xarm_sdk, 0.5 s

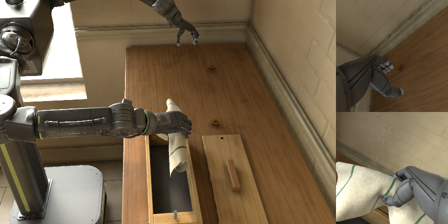R 563 -441 217, 39 33 -86, 91 5 42, 30, tips 13 14 104, 18 61 106, 3 54 104, -10 55 102, -23 52 91. L 662 180 163, 0 1 -100, -99 -17 0, 57, tips 13 -4 104, 18 -74 105, 3 -74 105, -11 -75 102, -24 -76 91. Base. Camera 474 -1210 893, 6 78 -62, 100 -8 0
right.set_servo_cartesian([563.2, -441.3, 217.2, 153.8, -16.5, 100.8])
right.set_gripper_position(321)
right.move_thumb(12.6, 14.5, 103.8)
right.move_index(17.9, 61.3, 105.7)
right.move_middle(2.9, 53.8, 104.5)
right.move_ring(-10.3, 54.9, 102.2)
right.move_little(-23.4, 52.4, 91.5)
left.set_servo_cartesian([661.9, 180.5, 163.4, -179.8, 0.3, -80.4])
left.set_gripper_position(605)
left.move_thumb(12.7, -4.3, 104.1)
left.move_index(17.9, -74.5, 105.1)
left.move_middle(3.3, -74.2, 105.1)
left.move_ring(-10.9, -74.8, 102.5)
left.move_little(-23.5, -76.4, 91.1)
base.move(0.0, 0.0, 0.0)

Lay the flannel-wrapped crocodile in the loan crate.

right.set_servo_cartesian([566.0, -478.1, 190.5, 153.1, -16.3, 101.0])
right.set_gripper_position(164)
right.move_thumb(13.2, 28.0, 102.1)
right.move_index(17.0, 49.8, 103.9)
right.move_middle(3.1, 51.2, 103.5)
right.move_ring(-10.7, 53.6, 102.1)
right.move_little(-23.4, 52.3, 91.5)
left.set_servo_cartesian([661.8, 180.6, 163.4, -179.8, 0.3, -80.4])
left.set_gripper_position(611)
left.move_thumb(12.8, -4.3, 104.1)
left.move_index(18.0, -74.6, 104.7)
left.move_little(-23.3, -75.6, 92.0)
base.move(0.0, -0.1, 0.0)
